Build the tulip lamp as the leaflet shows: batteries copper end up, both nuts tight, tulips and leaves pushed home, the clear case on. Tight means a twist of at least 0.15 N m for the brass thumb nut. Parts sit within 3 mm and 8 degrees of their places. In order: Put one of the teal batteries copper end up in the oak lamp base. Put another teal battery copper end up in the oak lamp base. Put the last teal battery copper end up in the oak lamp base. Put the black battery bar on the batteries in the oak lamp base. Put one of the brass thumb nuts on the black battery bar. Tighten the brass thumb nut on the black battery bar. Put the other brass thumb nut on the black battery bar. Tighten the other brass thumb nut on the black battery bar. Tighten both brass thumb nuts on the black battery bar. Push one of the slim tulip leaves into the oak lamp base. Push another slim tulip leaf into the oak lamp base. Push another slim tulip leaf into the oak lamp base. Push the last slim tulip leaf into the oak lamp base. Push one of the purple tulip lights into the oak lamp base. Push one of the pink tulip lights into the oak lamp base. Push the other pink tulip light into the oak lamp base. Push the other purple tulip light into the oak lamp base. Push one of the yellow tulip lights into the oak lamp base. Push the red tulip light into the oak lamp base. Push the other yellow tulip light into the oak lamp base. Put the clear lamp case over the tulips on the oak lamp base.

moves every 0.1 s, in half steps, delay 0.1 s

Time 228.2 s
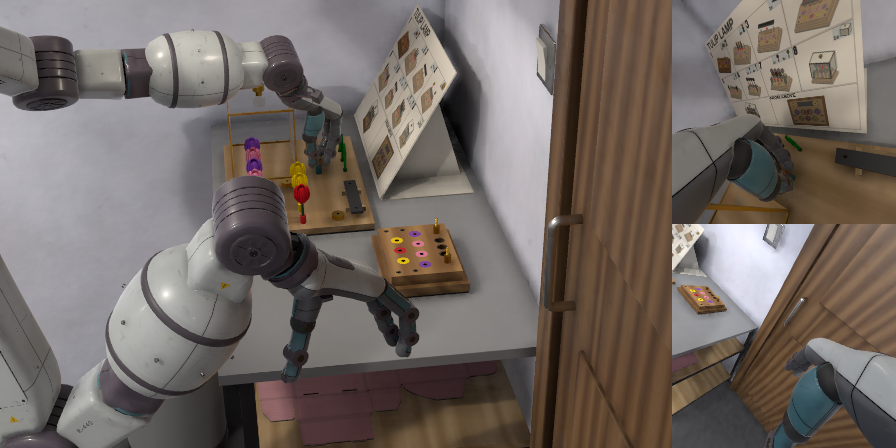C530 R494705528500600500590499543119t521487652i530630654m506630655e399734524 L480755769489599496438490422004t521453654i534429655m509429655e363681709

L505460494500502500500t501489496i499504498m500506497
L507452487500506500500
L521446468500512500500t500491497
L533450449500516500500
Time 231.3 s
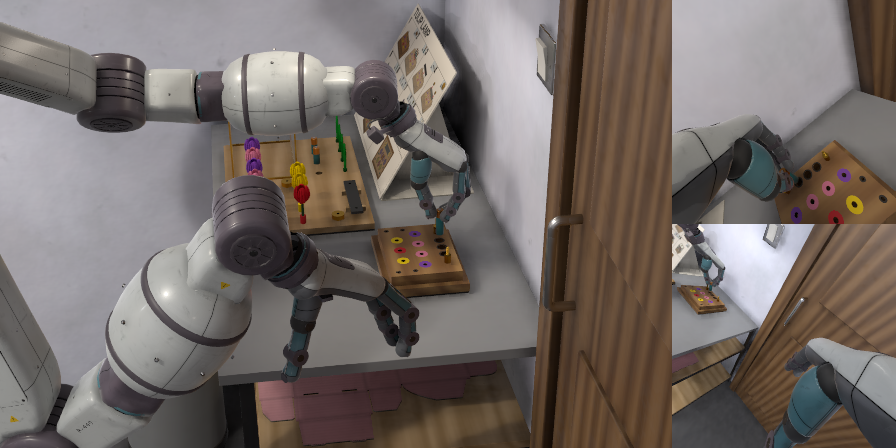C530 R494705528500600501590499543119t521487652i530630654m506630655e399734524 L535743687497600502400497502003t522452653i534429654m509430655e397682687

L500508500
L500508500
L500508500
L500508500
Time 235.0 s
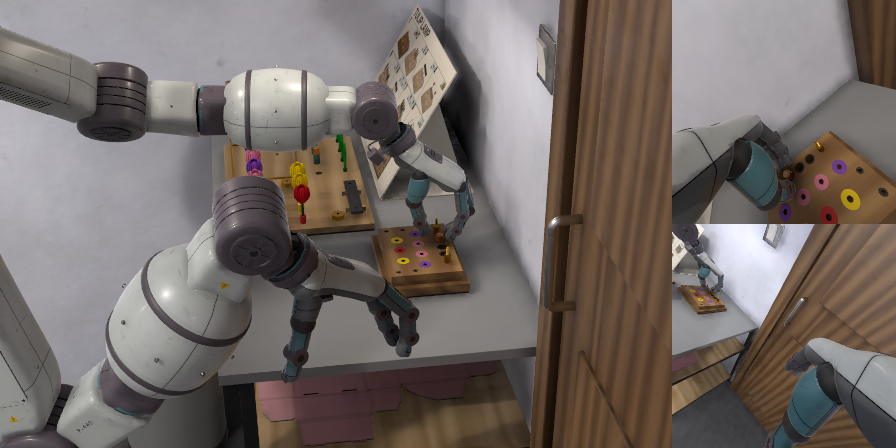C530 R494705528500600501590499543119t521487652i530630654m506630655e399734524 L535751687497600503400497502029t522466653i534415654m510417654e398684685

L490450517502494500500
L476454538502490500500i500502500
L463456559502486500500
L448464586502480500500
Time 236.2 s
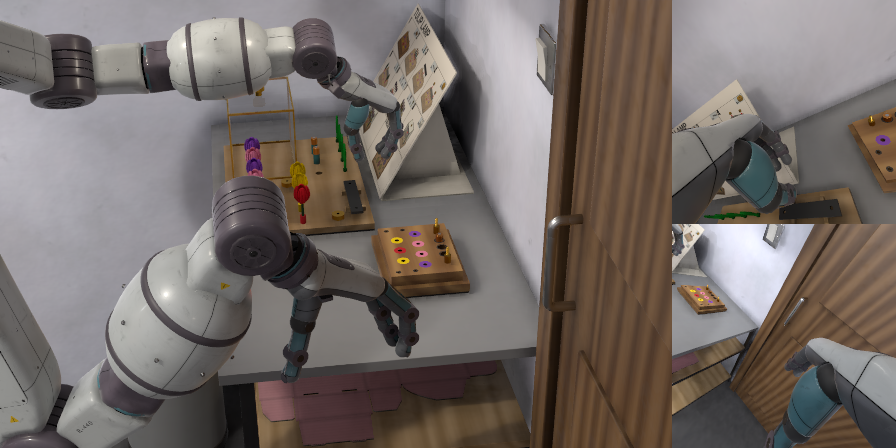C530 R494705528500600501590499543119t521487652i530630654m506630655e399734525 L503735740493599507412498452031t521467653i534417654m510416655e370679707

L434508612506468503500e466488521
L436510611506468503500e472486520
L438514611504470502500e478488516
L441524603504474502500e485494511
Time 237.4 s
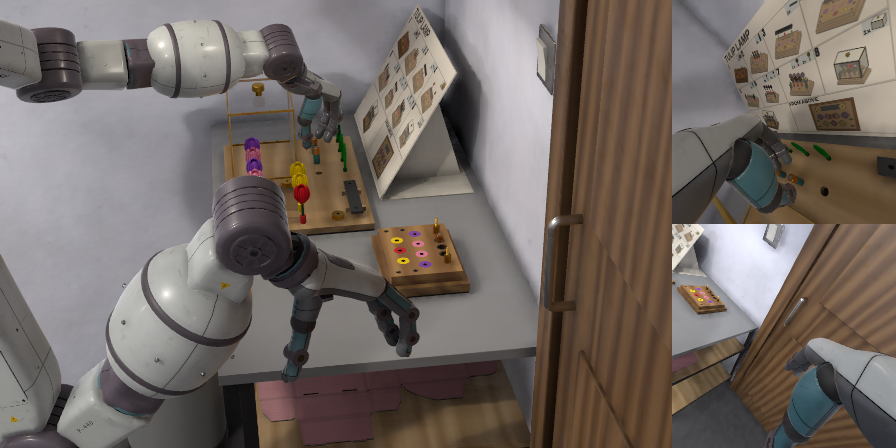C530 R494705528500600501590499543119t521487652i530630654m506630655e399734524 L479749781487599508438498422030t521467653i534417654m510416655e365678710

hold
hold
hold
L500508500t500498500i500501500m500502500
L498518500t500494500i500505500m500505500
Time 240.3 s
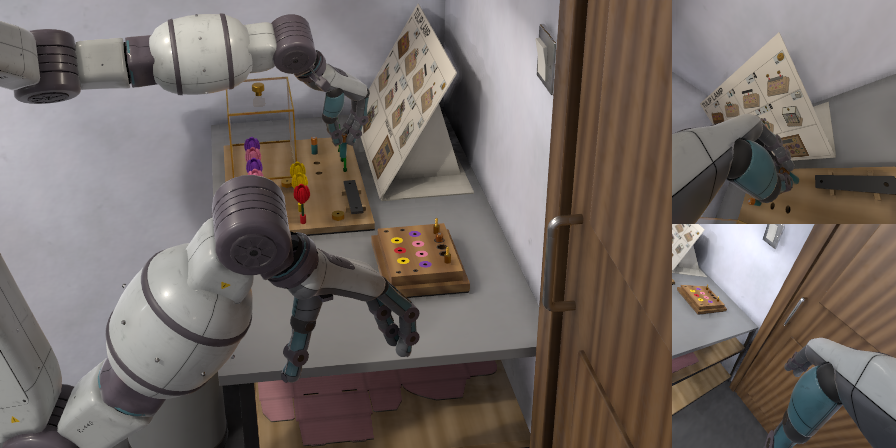C530 R494705528500600500590499543119t521487652i530630654m506630655e399734524 L496736750491599511417499445001t522452653i534430655m509432654e366679709

L560486393496534498500e531502485
L560488391496536498500t500490497i499507498m500505498e536504481
L560490393496536498500t500489497e540504478
L560494391496534500500e547504474
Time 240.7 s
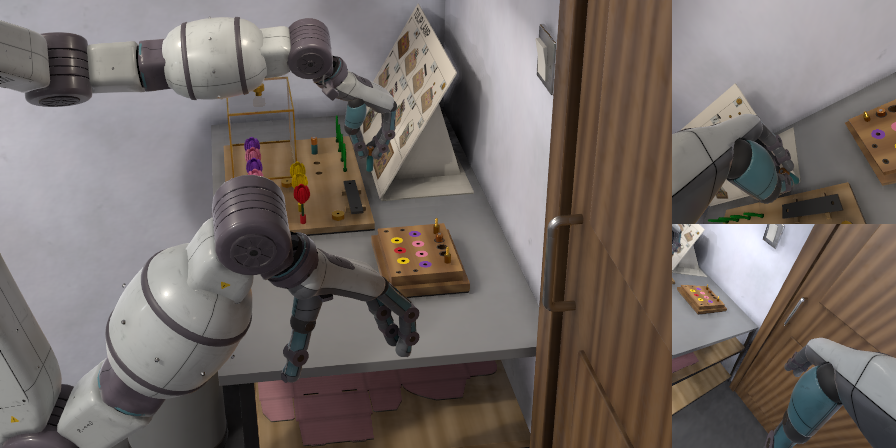C530 R494705528500600500590499543119t521487652i530630654m506630655e399734524 L509734728495599511405499468001t522453653i534430655m509432654e373679706

L560498393494534499500e549504472
L562500393496534500500t500490497m499505498e553502469
L560504395496532500500t501489497
L560506393496530498500t501488496i498507497m499506497
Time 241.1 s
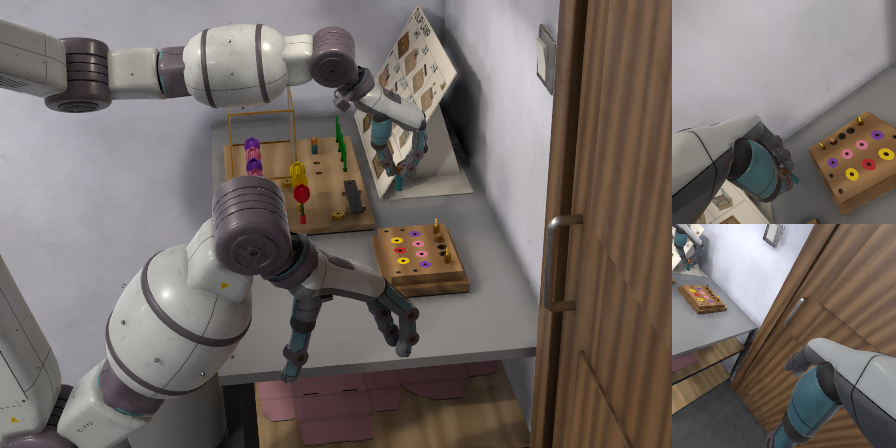C530 R494705528500600500590499543119t521487652i530630654m506630655e399734524 L522733705498600509400498492001t521453653i534430655m509432654e385680699

L555514403496526498500
L548524412496522500500t500492497i498505498m500504498
L538532433498516500500i498506498
L528536452498512500500m500503499
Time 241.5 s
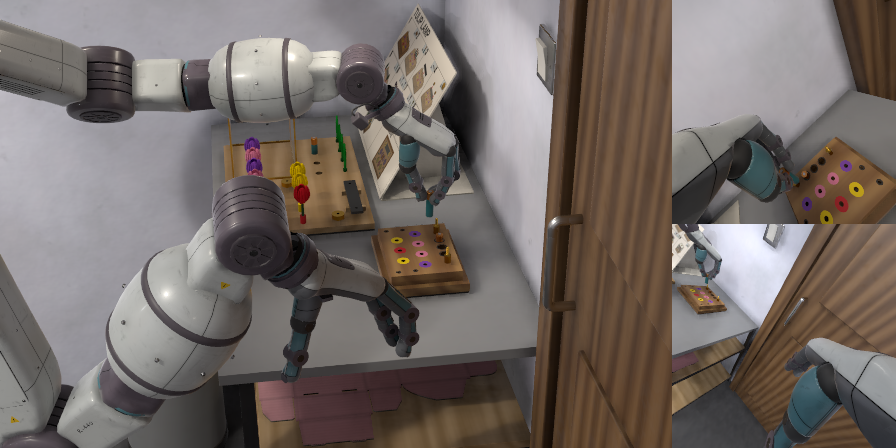C530 R494705528500600500590499543119t521487652i530630654m506630655e399734524 L533737685499600507401499510001t521453653i534430654m509433654e395681690

L514536475498508500500
L505528490i499506498
L500518498500502498500
L500510500
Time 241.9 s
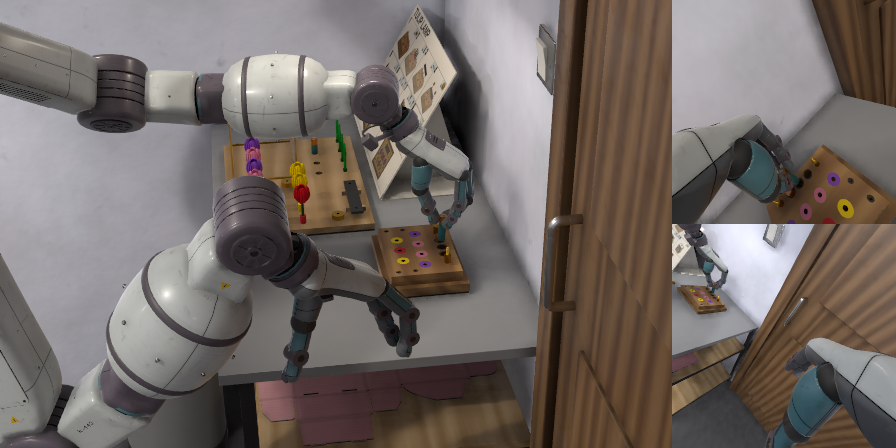C530 R494705528500600500590499543119t521487652i530630654m506630655e399734524 L536744680499600506401498515001t521453653i534430655m509432654e397683686

hold
Lt500492498
hold
hold
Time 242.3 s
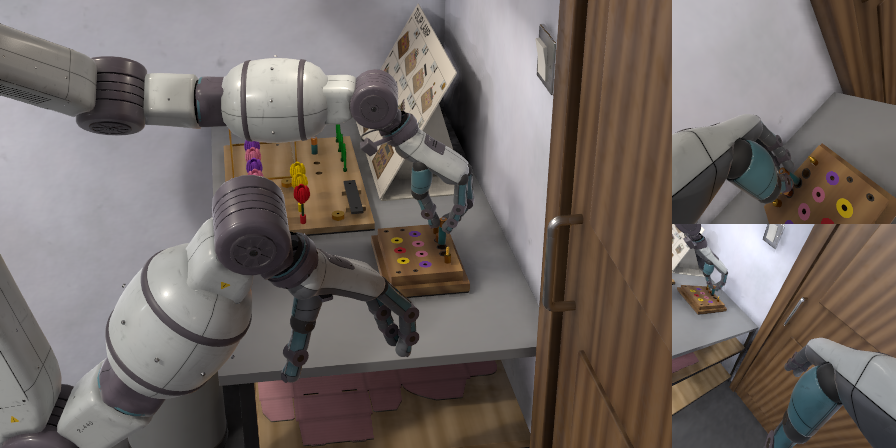C530 R494705528500600501590499543119t521487652i530630654m506630655e399734524 L536745680500600507401499515002t521453653i534430655m509432654e397683686

hold
hold
L498504502500500496500
L496506502501500494500
L496508502501500494500
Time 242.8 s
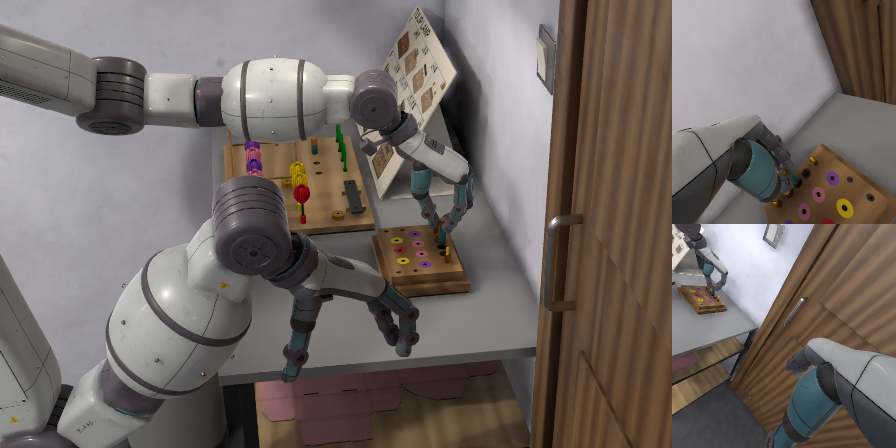C530 R494705528500600501590499543119t521487652i530630654m506630655e399734524 L535745681502600507401501515001t521453653i534430655m509432654e396684687

L498504500501500494500
L500506500
L500508500
L500508500
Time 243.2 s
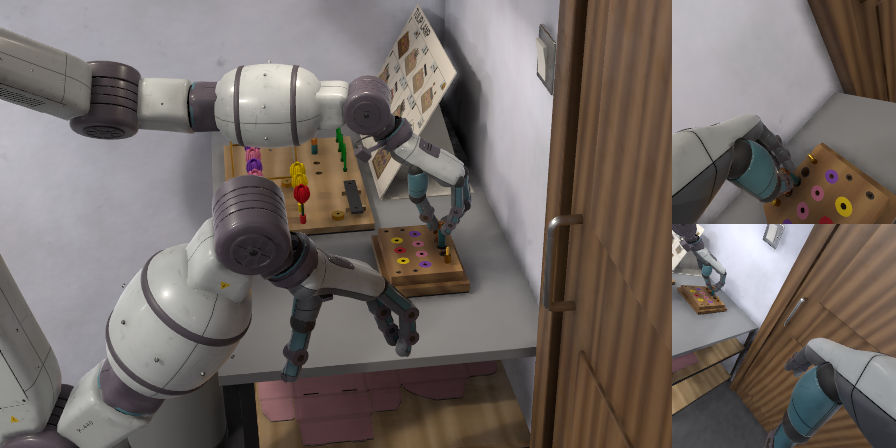C530 R493705528500600501590499543119t521487652i530630654m506630655e399734525 L535747681505600507401504515001t521453653i534430655m509432654e394686687

L500508500
L500508500
L500508500
L500510500
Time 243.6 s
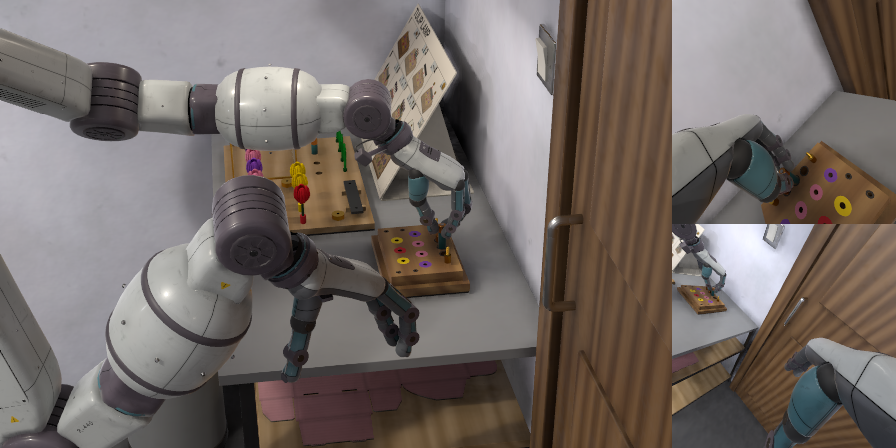C530 R494705528500600501590499543119t521487652i530630654m506630655e399734524 L535748681505600507401504515001t521453653i534430655m509432654e394686686

L500510500
L500510500
L500510500
L500510500
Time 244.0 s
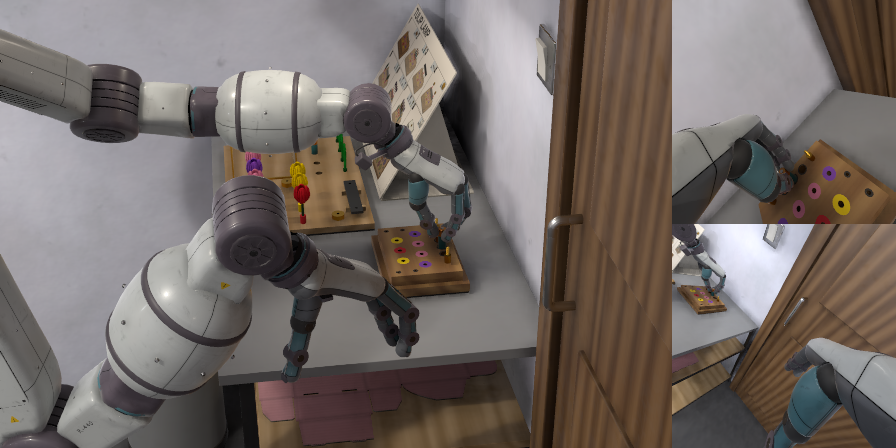C530 R494705528500600501590499543119t521487652i530630654m506630655e399734524 L535750681505600507401504515001t521453653i534430655m509432654e395687685

L500510500
L500508500
L500510500e500496502
L500508500
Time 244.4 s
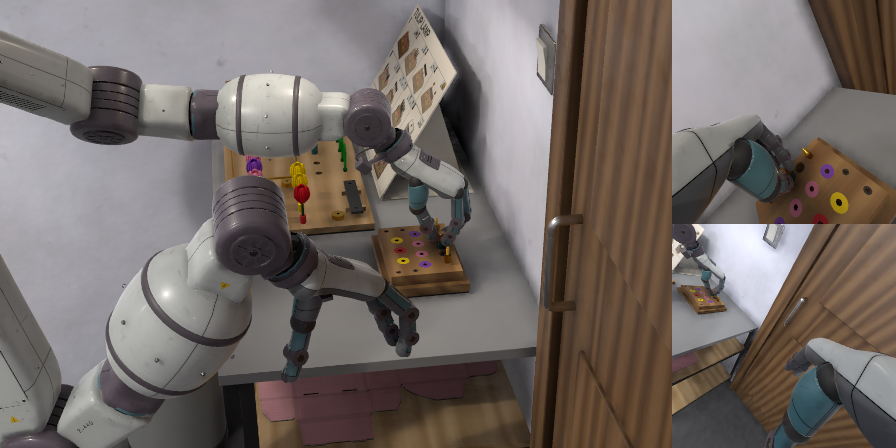C530 R494705528500600501590499543119t521487652i530630654m506630655e399734524 L535752681505600507401504515001t521453653i534430655m509432654e395687685

L500506500
hold
hold
hold
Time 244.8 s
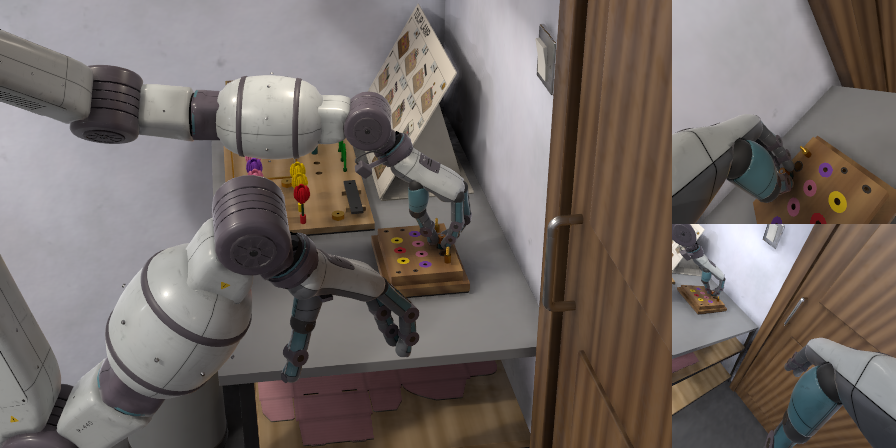C530 R494705528500600500590499543119t521487652i530630654m506630655e399734524 L535754681505600507401504515001t521453653i534430655m509432654e395687685

L500502500t501494498i499505498m500502499
Lt500498500i500502500m500501500
Lt500501500i500499500m500499500
L500498500
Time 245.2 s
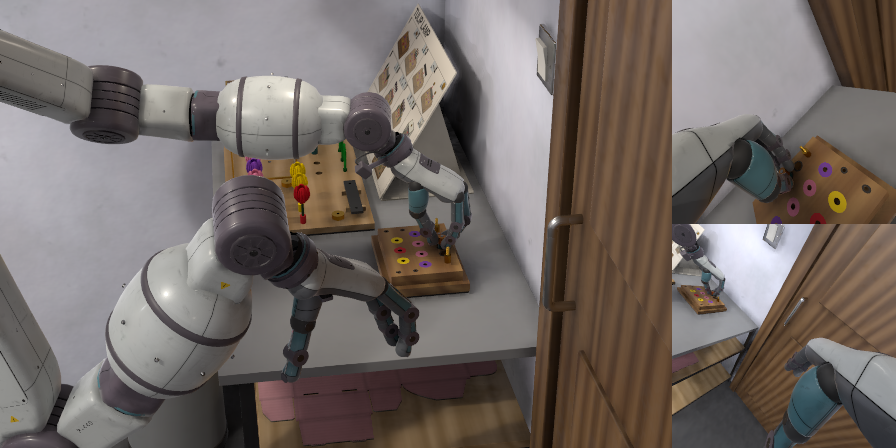C530 R494705528500600501590499543119t521487652i530630654m506630655e399734524 L535754681505600507401504515002t521453653i534429655m509432655e395687685

Lt500501500i500499500m500499500
L500498500t500501500i500499500m500498500
L500498500t500503500i500497500m500496500
L500496500t500507500i500493500m500490500
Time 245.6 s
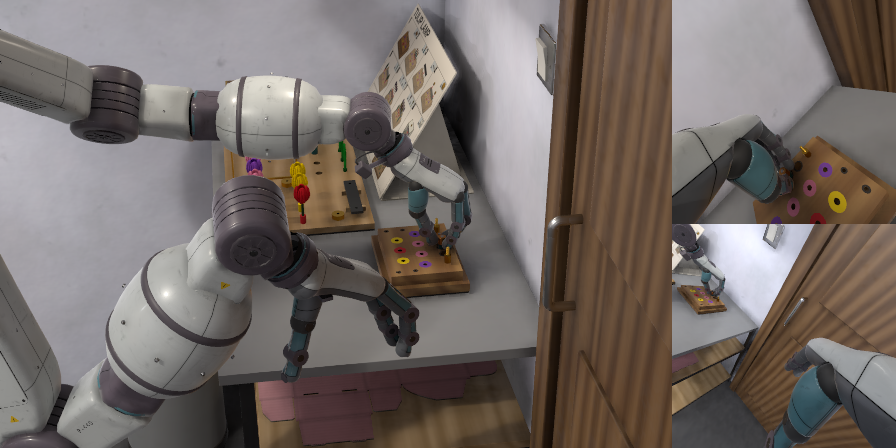C530 R494705528500600501590499543119t521487652i530630654m506630655e399734524 L535754681505600507401504515006t521455653i535427655m509430655e395687685

L500488500t500509500i499489499m500488500
L498478500t500510500i499490500m500489500
L497464506502498500500i499495500
L493454513502494500500
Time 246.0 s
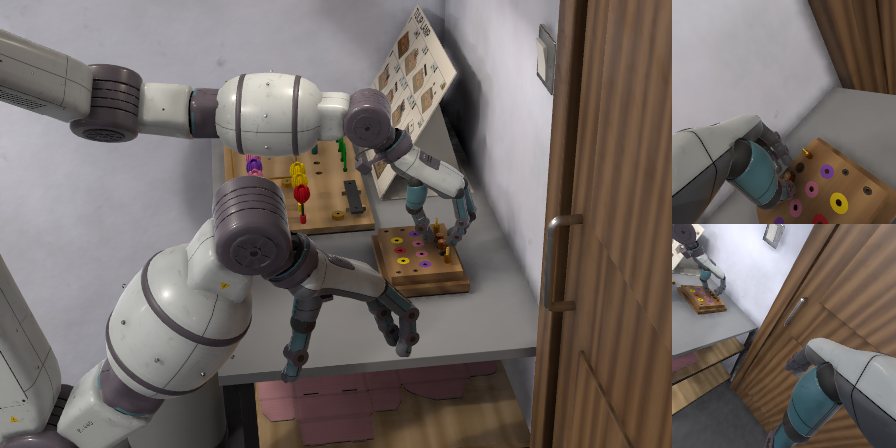C530 R494705528500600501590499543119t521487652i530630654m506630655e399734524 L535750681505600507401504515027t521465653i534417654m509418655e394686687

L483452533500490500500
L473458554500486502500
L461466577500480502500
L454472592502476500500
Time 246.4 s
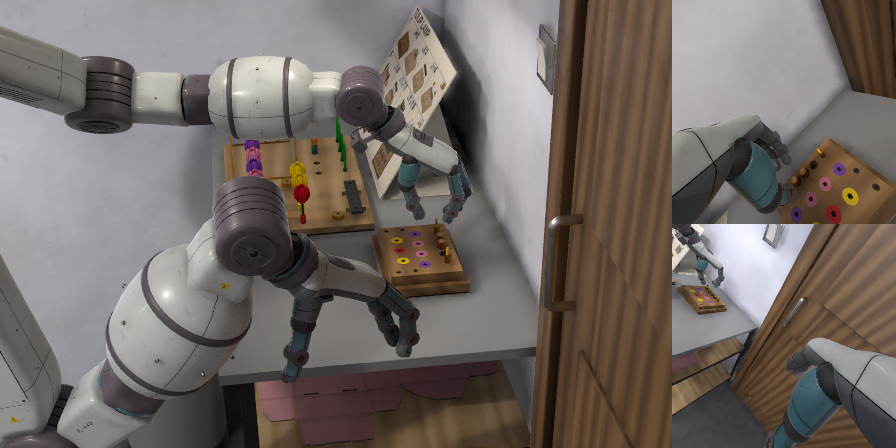C530 R494705528500600501590499543119t521487652i530630654m506630655e399734525 L531741689504600509400503507030t521467653i533416655m509416655e388684693

L446480604502472502500
L446484606502470502500e452488540
L446486608502468502500e454486538
L446490610502466502500e457488532
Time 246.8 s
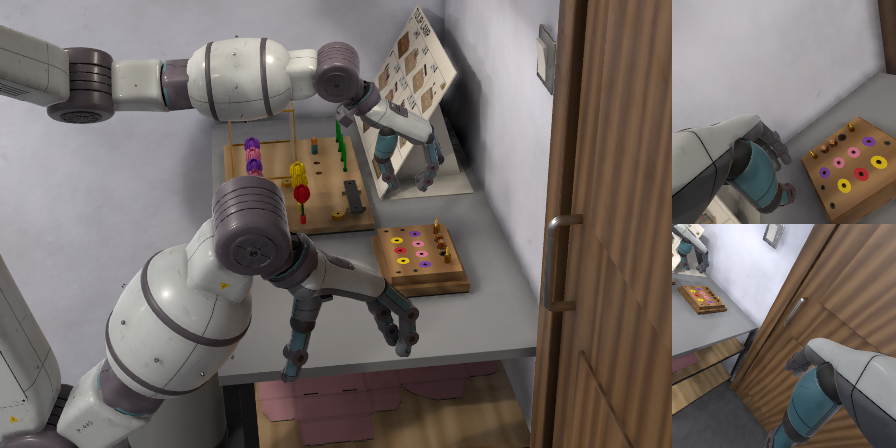C530 R494705528500600501590499543119t521487652i530630654m506630655e399734525 L520737711501599510401502486030t521467653i533416655m509416655e378682701

L446494610502464502500
L444496609504464502500
L444500607504464502500
L446500610502464504500
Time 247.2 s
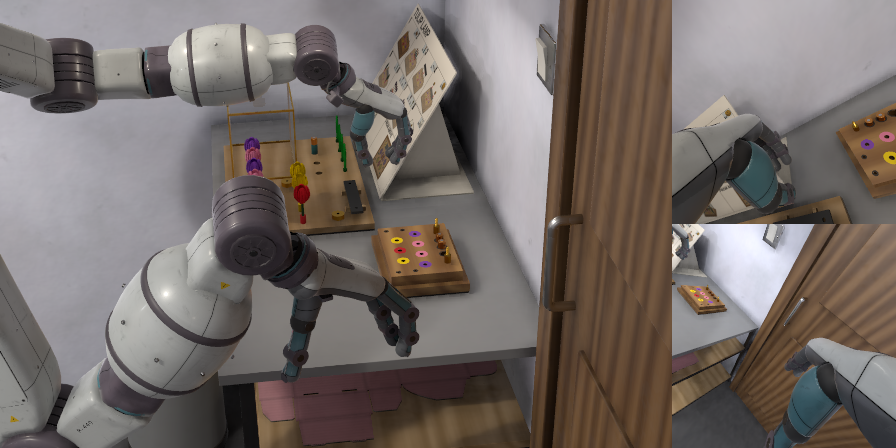C530 R494705528500600501590499543119t521487652i530630654m506630655e399734525 L507735734497599511408501461030t521467653i533416655m509416655e370681706

L448502610502464504500e482486518
L446504612504464504500e484484517
L446508610504466502500e489486513
L446506610502466502500e493486509
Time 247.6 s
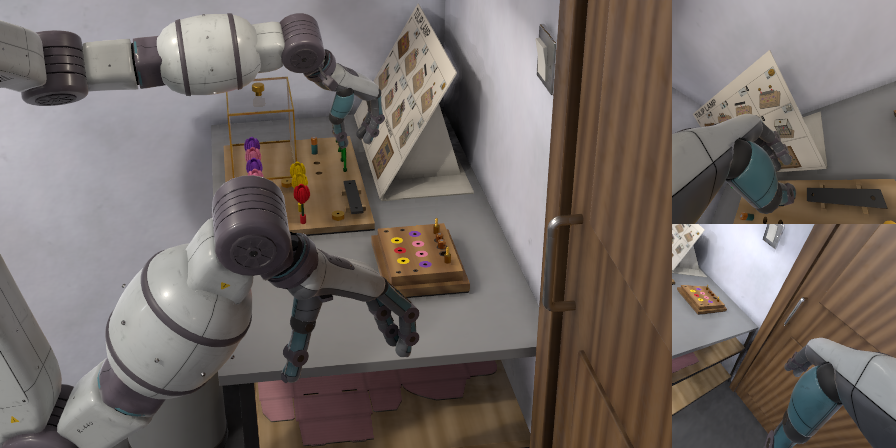C530 R494705528500600501590499543119t521487652i530630654m506630655e399734525 L496736756492599510421500438030t521467653i533416655m509416655e367678709

L446514610502468502500e499488508
L446522606502470504500e505490507
L451524600502472502500e512488503
L458528589502476502500
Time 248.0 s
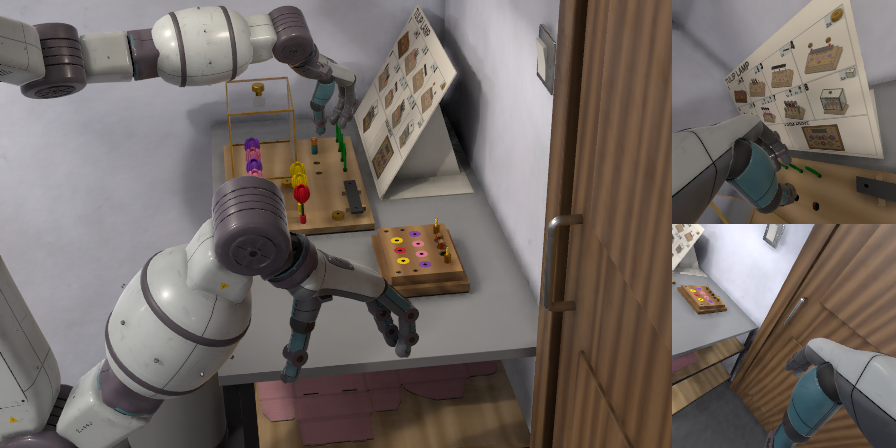C530 R493705528500600501590499543119t521487652i530630654m506630655e399734524 L484739779488599508437498422030t521467653i533416655m509416655e368675711

L468534567502482502500
L476542546502488502500
L488540525502492500500
L497530510
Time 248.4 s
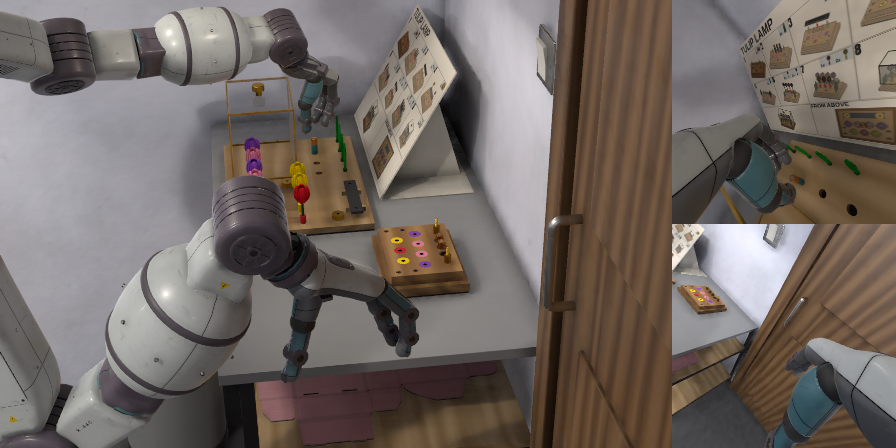C530 R493705528500600500590500543119t521487652i530630654m506630655e399734524 L477747792486599506448498415030t521467653i533416655m509416655e372674709

L502520500
L500510500
L500502500502500500500
hold
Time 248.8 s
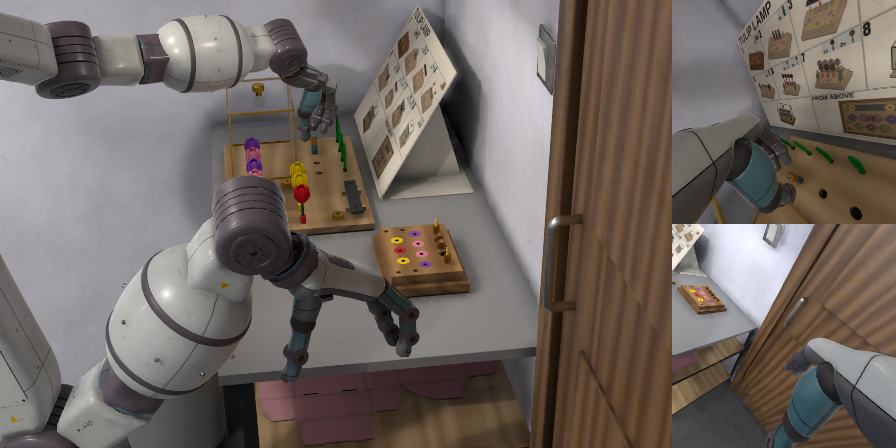C530 R494705528500600501590499543119t521487652i530630654m506630655e399734524 L477750793486599507448498414030t521467653i533416655m509416655e373675708

hold
hold
L502508500t500497500i500502500m500502500
L502516500t500494500i500505500m500505500
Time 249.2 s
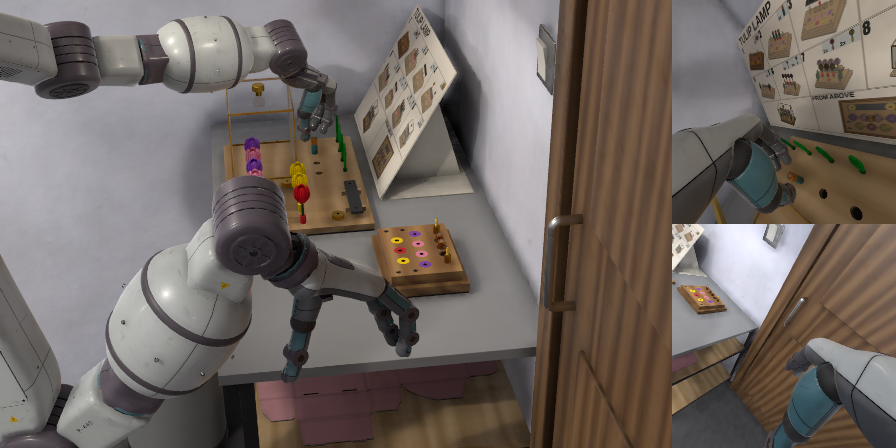C530 R494705528500600501590499543119t521487652i530630654m506630655e399734524 L477751793486599507448499414030t521467653i533417655m509416655e374675708

L502522500i500505500
L502522500t500495500i500505500m500505500
L502518498t500496500i500505500m500505500
L500512498t500496500i500505500m500505500
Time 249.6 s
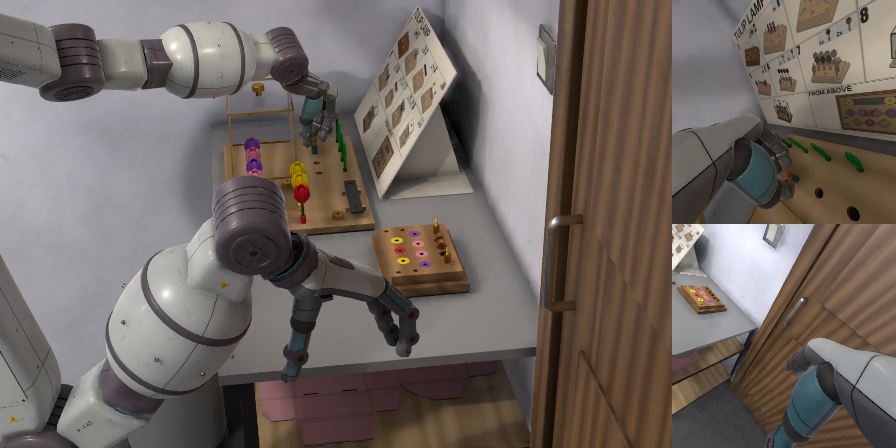C530 R494705528500600500590499543119t521487652i530630654m506630655e399734524 L477755793486599507448499414017t521460653i533423655m509423655e376676706

L500506500t500496500i500506500m500505500
Lt500495500i500506500m500505500
Lt500495500i500506500m500505500
Lt500495500i500506500m500505500
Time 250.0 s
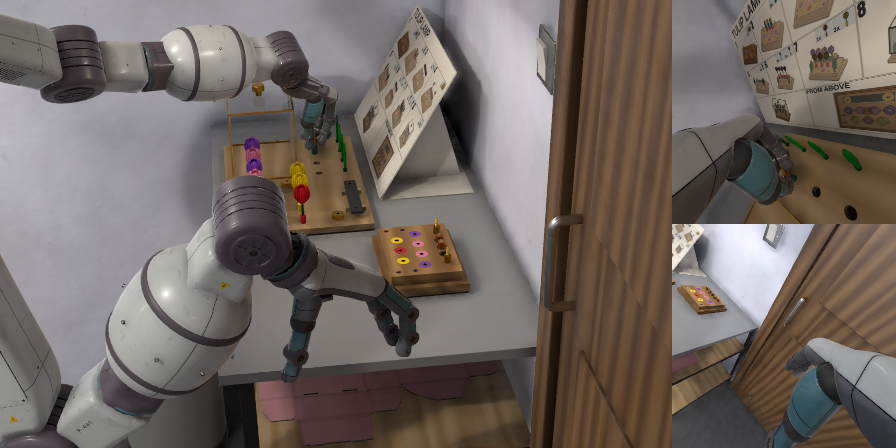C530 R494705528500600501590499543119t521487652i530630654m506630655e399734524 L477756793486599507448499414006t521456654i534429655m509429655e376676706

Lt500500499i500501500m500502500
L500498500t501494498i499503498m500502498
L500488500t501489496i499505497m500504497
L500474500t501485495i499507497m500505497
